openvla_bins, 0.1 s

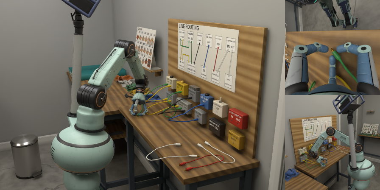R -37 131 1960, -13 91 -39, 19 41 89, 25, tips 0 -20 133, 17 10 133, -18 10 132. Base. Camera 714, -2 -96 -29

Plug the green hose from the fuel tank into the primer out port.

128 127 131 128 134 131 45 128 128 128 128 128 128 128 128 128 128 128 128
